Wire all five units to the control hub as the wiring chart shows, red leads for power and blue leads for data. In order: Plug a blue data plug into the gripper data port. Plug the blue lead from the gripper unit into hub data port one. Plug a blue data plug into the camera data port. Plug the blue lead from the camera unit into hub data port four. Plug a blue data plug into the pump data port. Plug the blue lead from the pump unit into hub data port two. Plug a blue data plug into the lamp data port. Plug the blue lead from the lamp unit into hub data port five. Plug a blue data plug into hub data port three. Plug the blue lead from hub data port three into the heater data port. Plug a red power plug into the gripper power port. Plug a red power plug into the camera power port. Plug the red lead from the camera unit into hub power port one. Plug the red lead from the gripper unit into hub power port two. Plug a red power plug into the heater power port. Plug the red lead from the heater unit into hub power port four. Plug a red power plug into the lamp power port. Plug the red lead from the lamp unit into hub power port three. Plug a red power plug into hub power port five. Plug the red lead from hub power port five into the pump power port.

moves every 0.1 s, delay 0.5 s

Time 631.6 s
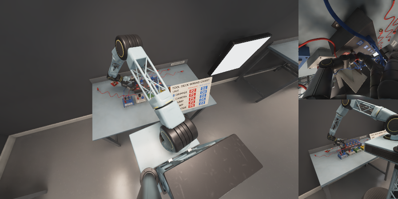C558 R462713427570571508535456583006t500508663i530625656m500537681r470627655e473573379

R500502500
R501502500
R501502500
R500500500
hold
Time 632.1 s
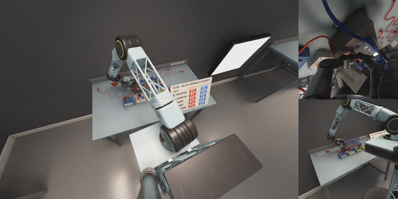C558 R462713427570571508535456583006t500508663i530625656m500537681r470627655e473574380

hold
hold
hold
hold
hold
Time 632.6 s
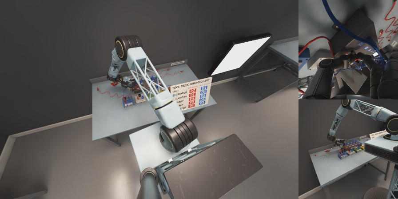C558 R462714427570571508535456583006t500508663i530625656m500537681r470627655e473574380

R501500500
hold
R501501500
R500502500
hold
R500502500
R501503500
R501503501
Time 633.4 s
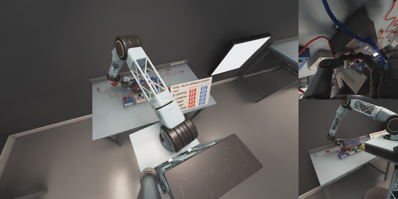C558 R462714427570571508535456583006t500508663i530625656m500537681r470627655e473574380

R501503501
R501504501
R500500500
hold
R501499500
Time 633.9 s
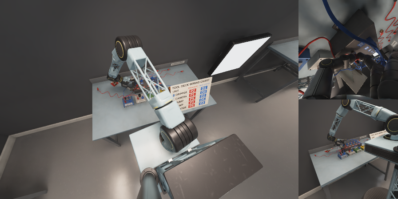C558 R462714427570571508535456583005t500509662i530625656m500538681r470627655e473575380

hold
hold
hold
Rt500500499m500508500
Rt500500499m500514500
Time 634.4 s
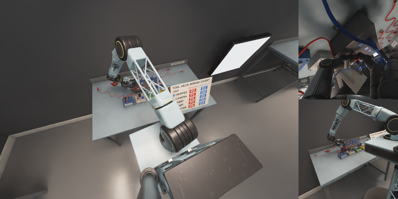C558 R462714427570571508535456583005t500509663i530625656m500537681r470627655e473575380

Rt500501500m500515500
Rt500500501m500512500
Rm500502500
Rm500497500
Rm500495500
hold
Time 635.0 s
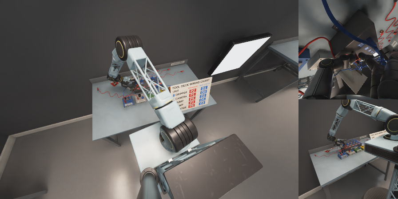C558 R462714427570571508535456583014t500509662i530625656m500545681r470627655e473575380

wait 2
R500500499
R499498498
R498496498
R498493499m500500499
R499490500
R500488500m500501498
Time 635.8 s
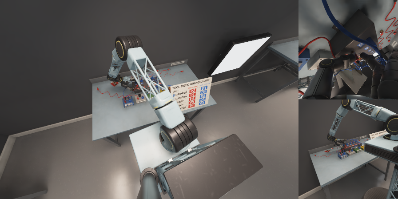C558 R462714427570571508535456583016t500509663i530625656m500548681r470627655e473575380

R500487501
R500488501
R501492501m500501499
hold
hold
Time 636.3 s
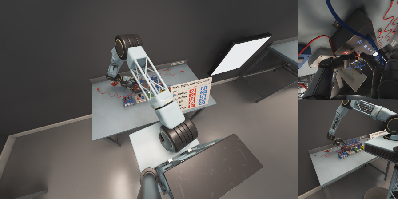C558 R461712427570571508535456583015t500509663i530625656m500547680r470627655e473573379

hold
R502497501496495501500t500469513i500499500m500496500r500498502
R505495502492490503500m500493500
R507494503491488504500m500490500
R506494503492488504500m500489500
R505494504492487503500t500494501m500488500
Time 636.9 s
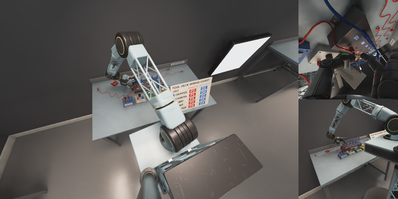C558 R462707427569571508535456583017t500509663i530625656m500548678r470627655e475569378

R505494504492487503500m500488500
R505495504491488503500m500488500
R504496505491488503500m500488500
R502497506492488504500t500506498i500504496m500491497r500499501
R502497505492488504500t500499500i500506495m500499500r500500499e515492502
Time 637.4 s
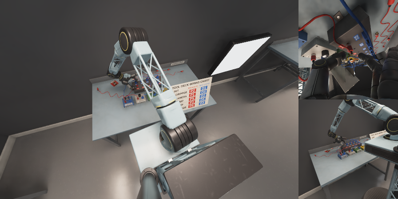C558 R464705428565576510523468592036t500480676i530619662m500540678r470625657e481564379

R502497503491488503500t500499500m500499500
R501499501491488503500t500505498i500504496m500491498r500499501
R501500501492488504500t500513495i500498502m500478492r500498502
R501499500492489504500t500499501i500501498m500500501r500504496
R501499500495493502500i500505496m500507503
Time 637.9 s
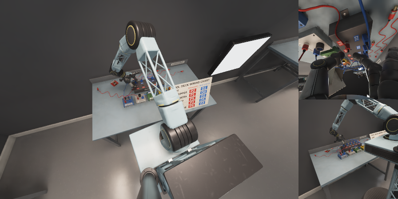C558 R465703431558580512503482598023t500477676i530619662m500524678r470625657e490560381

R500500500i500504496
Rr500505496
hold
hold
R500501500t500504500m500497500r500501499
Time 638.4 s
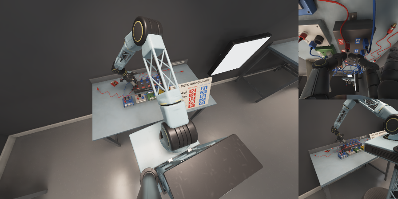C558 R466702432549586511479499598000t500486673i530620661m500509673r470621660e498557383

R500503500t500505500m500495500
R500504500
R500504500t500503499m500496499
R500504499t500510496i500495504m500486494r500496504
R501504499t500502499i500501500m500498499r500499500
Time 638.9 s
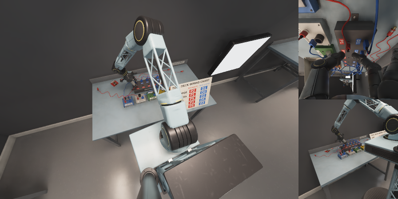C558 R466702432549587511477500597019t500478676i530624657m500520678r470625657e499557383

R501505499t500506498i500497503m500492497r500497502
R500505500t500497502i500503498m500506504r500502498
R500505500m500505503
R500505500t500501500i500499500m500499500r500500501
R500503500t500505498i500495504m500493497r500493506
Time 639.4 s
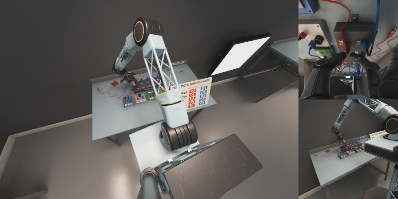C558 R466704432549587511477500597005t500484675i530623658m500513677r470624657e499558383

R499501500t500504499i500493506m500494498
R499502500t500502499i500492506m500497499r500492506
Ri500492506r500493505
R500503499t500501500i500495504m500498500r500494504
R499504499m500499500r500498502
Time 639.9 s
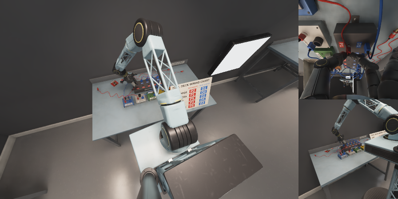C558 R466706431549586511478500597006t500485676i530624658m500513678r470624657e498560384

R499504500i500501499r500501499
R499505500t500500501i500503498r500504497
Ri500504496m500500501r500504497
R501505499i500504496r500505496
R501506500i500505496r500504497
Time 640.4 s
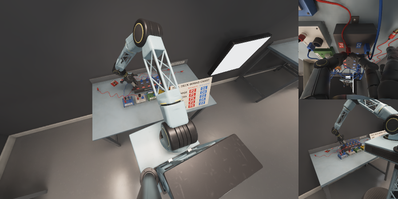C558 R466707432549586511478500597004t500486675i530613666m500513677r470613666e498560384

Rm500499500
R500504500r500503498
hold
Ri500503498
Rt500499500m500501500r500501499
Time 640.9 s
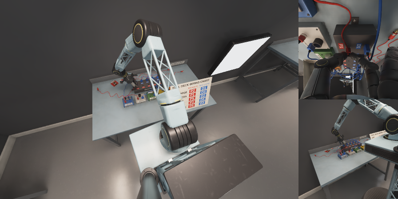C558 R465707432549586511478500597004t500486675i530615665m500513678r470617663e497561384

R500501500t500496500i500502498m500504500r500502498
R500500500t500492500i500503497m500507500r500503497
Rt500491500m500507500r500503497
R500497499t500493500
R500495499
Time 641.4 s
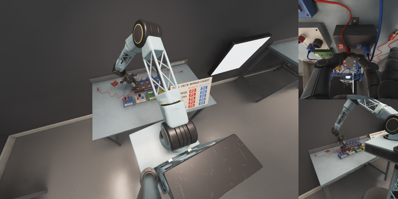C558 R465708432549586511478500597004t500485676i530621660m500513678r470621660e497561385

R500491500t500499500
R501485501
R496477502501501501500e503484490
R487472501503503503500
R476468500506506505500
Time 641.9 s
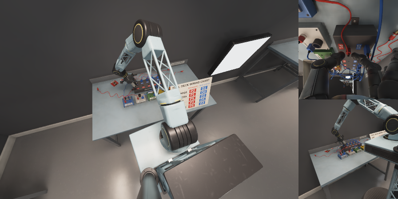C558 R465707431549587511478500597019t500478676i530624657m500520678r470624657e498561384

R469468500508507507500
R466473500508508508500
R466481499509509508500
R474490500507508507500
R487495500
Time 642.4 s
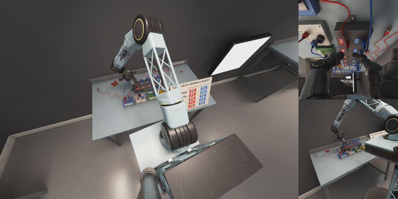C558 R463698432547587512479497598022t500476676i530624657m500521678r470624657e499554380

hold
hold
hold
R486499499504504504500
R472497499508509507500e485497491
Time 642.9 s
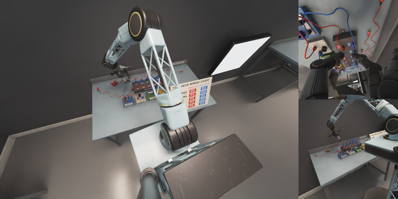C558 R447686432538590519494482598022t500476676i530624657m500521678r470624657e496547374

R465496499509511508500
R465496499509510508500
R467497499510510509500
R467496499510511509500
R466497499510510509500
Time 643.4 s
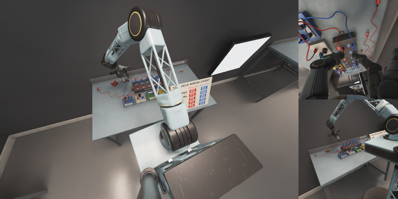C558 R445685432537591520497480598022t500476676i530624657m500521678r470624657e495547373

R467498500509510508500
R467497500509510509500e478501487
R467496499510510509500
R466497498510510509500
R467500499510510508500
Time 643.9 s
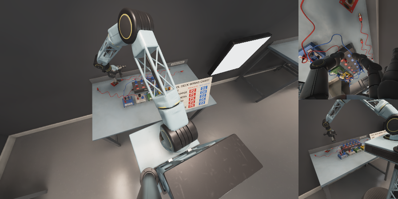C558 R427683432527592529520465591022t500476676i530624657m500521678r470624657e485547368

R467508499511509509500
R468515498511508509500
R469517498512508509500
R469517499512508509500
R469518499512508509500
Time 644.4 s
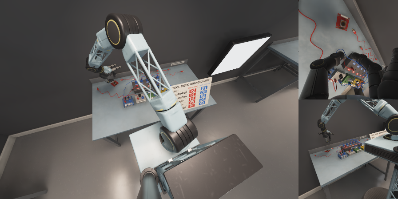C558 R409682432520589540543455578022t500476676i530624657m500521678r470624657e474548362

R468517499512508509500
R469518499512508509500e465525480
R469518499512507509500
R469518499512507509500
R469518499512508509500
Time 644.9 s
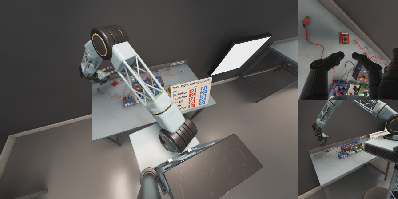C558 R391687432515583554563450560022t500476676i530624657m500521678r470624657e459556356

R469519499512508508500
R468519499512508508500
R468518499512508509500
R469518499512508509500
R469521499512508508500
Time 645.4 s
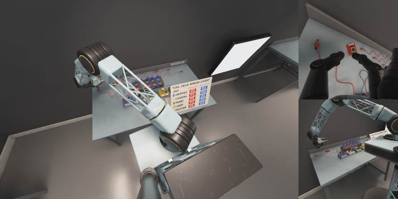C558 R374696432511572568579452539022t500476676i530624657m500521678r470624657e442569347

R470525500511507508500
R474528500509506507500
R478528501507505506500
R482526501506503504500
R485522501505502503500
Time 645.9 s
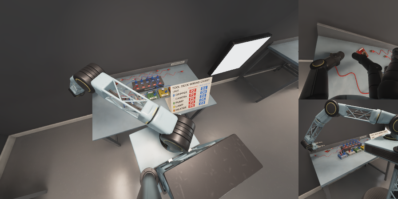C558 R357705432513559580590460515022t500476676i530624657m500521678r470624657e427592339

R491515500503501502500
hold
R500501501501500501500
hold
hold
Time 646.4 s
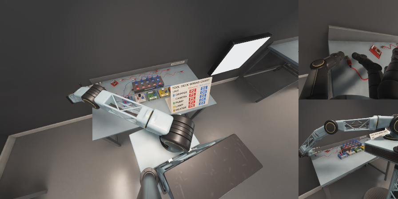C558 R342720432517548586595470497022t500476676i530624657m500521678r470624657e421625334

R500499500t500501500i500502499m500504500r500502499
Rt500522493m500512501
Rt500526489m500513502
Rt500525489m500514502
Rt500520490m500513501
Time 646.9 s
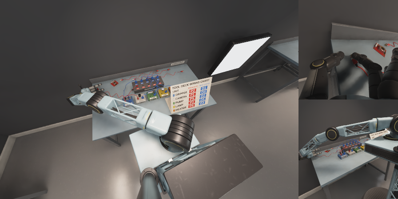C558 R340724432518546587596473495022t500476676i530624657m500521678r470624657e421636333

Rt500513493m500512500
Rm500511499
Rm500511499
Rm500510499
hold
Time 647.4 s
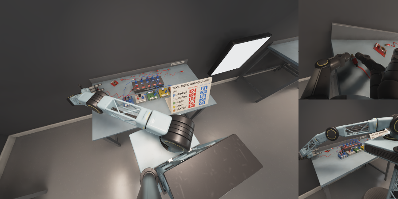C558 R340723432518545587596473495013t500498668i530626655m500534679r470626655e421635333

hold
hold
hold
R501502500500499500500
R501504500
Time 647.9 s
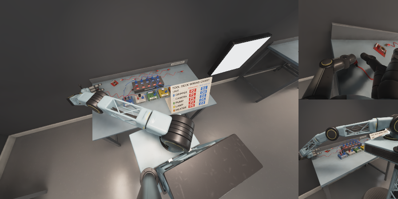C558 R340723432518545587596473495016t500510661i530626655m500549679r470626655e421635333

R502506499500499500500
R502508499500498500500
R502509499500498500500
R502509500500498500500
R503509500
R503508500500499500500
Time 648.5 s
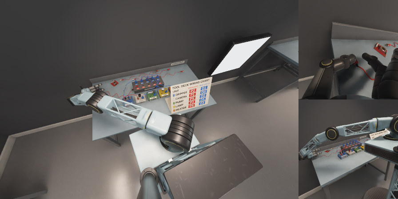C558 R340724432517545588596473496020t500510661i530626655m500554678r470626655e421635333

R502506500e499502497
R501505501
hold
hold
Rt500499501
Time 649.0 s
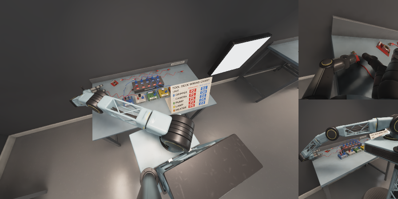C558 R341729432514545588596473498020t500510661i530626655m500554678r470626655e421635333

Rt500499500
Rt500500499
Rt500500499
hold
R499499500
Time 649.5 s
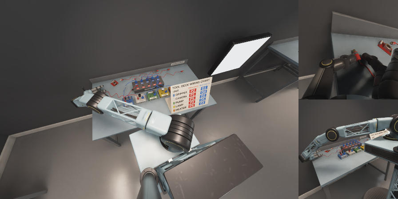C558 R341731432514545588596473499020t500511661i530626655m500554678r470626655e420637332

Rt500500501
R500500500
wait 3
R501500501
hold
R502501501
hold
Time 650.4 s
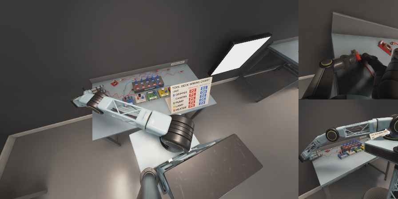C558 R341731432514545588596473499020t500510661i530626655m500554678r470626655e421637332

Rt500499501
Rt500498503
Rt500496505
Rt500495506
Rt500494507m500489500
Rt500492506m500488501
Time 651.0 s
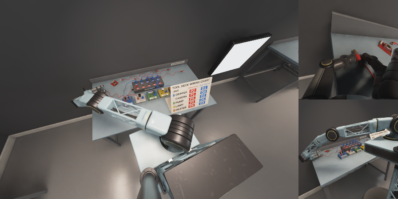C558 R341731433514545588596473499020t500510661i530626655m500554678r470626655e421637332

Rt500493504m500488501
Rm500489501
Rt500494501m500488500
Rt500494500m500488500
Rt500496499m500487499
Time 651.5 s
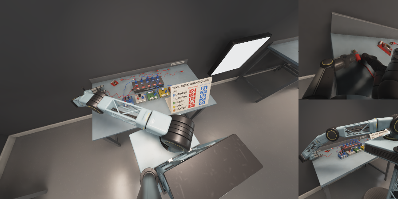C558 R341731433514545588596473499017t500509665i530626655m500549679r470626655e420636332

Rt500499498m500486498
Rt500503498m500486498
Rt500505498
Rm500488498
hold
